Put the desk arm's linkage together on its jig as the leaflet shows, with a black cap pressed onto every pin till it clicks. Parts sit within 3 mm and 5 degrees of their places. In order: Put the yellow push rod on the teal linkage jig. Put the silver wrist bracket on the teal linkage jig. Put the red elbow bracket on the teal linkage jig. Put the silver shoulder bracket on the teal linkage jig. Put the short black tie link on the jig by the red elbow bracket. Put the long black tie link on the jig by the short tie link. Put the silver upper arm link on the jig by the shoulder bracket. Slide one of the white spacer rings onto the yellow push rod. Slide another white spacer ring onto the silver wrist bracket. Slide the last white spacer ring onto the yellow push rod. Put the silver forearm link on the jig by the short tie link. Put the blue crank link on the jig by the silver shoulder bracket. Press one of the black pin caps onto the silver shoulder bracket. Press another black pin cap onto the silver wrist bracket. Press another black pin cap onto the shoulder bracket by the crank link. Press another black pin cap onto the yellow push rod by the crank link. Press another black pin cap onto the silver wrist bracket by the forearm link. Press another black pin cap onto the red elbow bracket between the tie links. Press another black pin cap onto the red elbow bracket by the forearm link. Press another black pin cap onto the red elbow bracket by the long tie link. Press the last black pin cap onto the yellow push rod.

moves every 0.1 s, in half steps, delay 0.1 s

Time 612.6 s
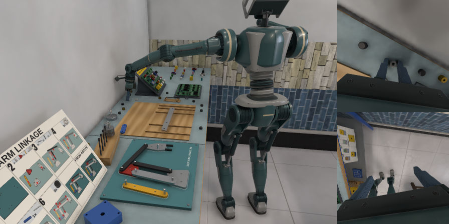C525 R672606759500600501598500519110e723569706 L430664652482598499490500600017e497578617

hold
hold
L500504503500500500500
L500504503500500500504
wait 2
L500484503
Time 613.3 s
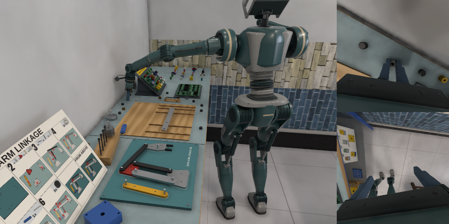C525 R672606759500600501598500519110e723569706 L430664652482598498490500600016e497578617

L504466501
L523452493
L547452488
L565454485
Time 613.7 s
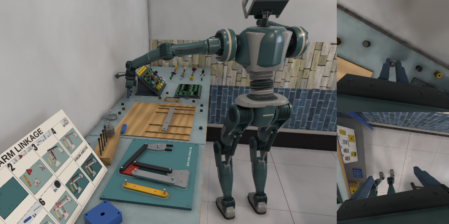C525 R672606759500600501598500519110e723569706 L433657651482598499490500600017e497571607

L572460482e513462421
L565468485e515476435
L550476488
L526488492
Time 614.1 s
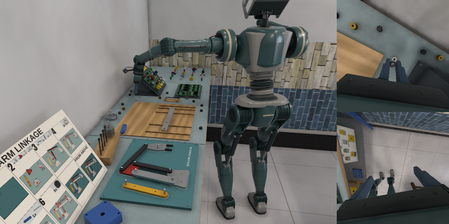C525 R672606759500600501598500519110e723569707 L447649648482598499490499600017e500565593

hold
L502500501
hold
L500500500 B499500501
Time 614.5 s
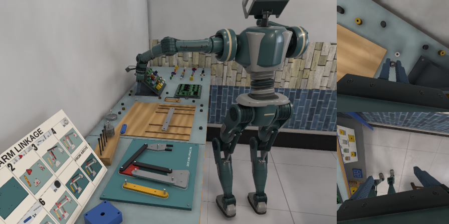C525 R672606759500600501598500519110e723569707 L449648647482598499490500600017e501565592

B496502510
B489506526
B481510544
B475512557
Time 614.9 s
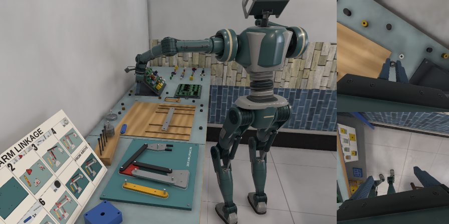C525 R664606758500600500597500524110e715569708 L447648635482598497485500599017e501565578

B472513563
B473513562
B476512554
B482509541
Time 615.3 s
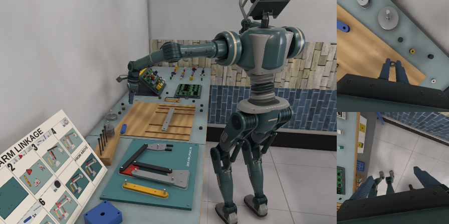C525 R635606748500600501591500541110e694569709 L443648588483598495468499595017e507565543

B490505524
B496502512
L502498504497500500500 B495505516
B489511532
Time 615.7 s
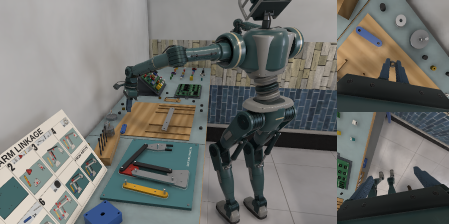C525 R624606744500600501588500547110e687569709 L444648570483598493461500592017e510565531

B483516549
L498504493 B478520560
B477521563
B478520560
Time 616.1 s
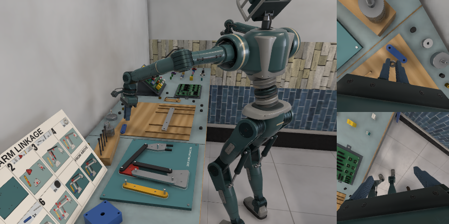C525 R599606731500600500580500560110e665569705 L448648532485598490448500585017e520565501

B482516550
B487511535
B494505517
B497504511
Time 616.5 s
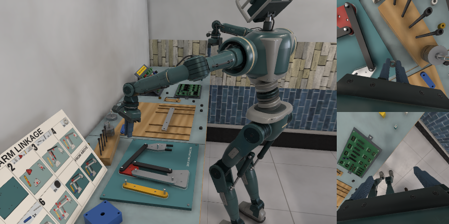C525 R579606716500600501571499570110e651569701 L456648499486598489437500578017e529565482

B496509521
B491517540
B486524555
B484527563
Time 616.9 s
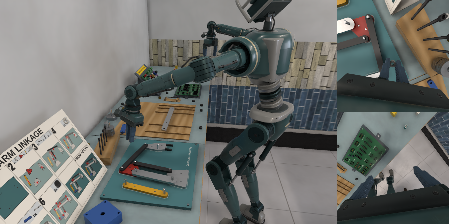C525 R562606704500600500563500577110e635569696 L462648475487598487429500570017e537565465

B484527563
B486524556
B489518544
B494511527
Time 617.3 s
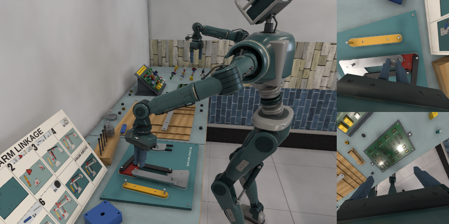C525 R541606681500600501551500586110e612569684 L477648440489598486419500559017e554565440

hold
hold
hold
hold
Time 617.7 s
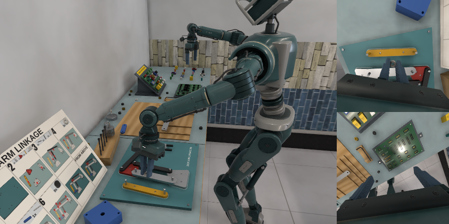C525 R537606677500600501548500588110e610569683 L481648434490598485417500556017e556565438

hold
hold
hold
L482502501500502500500
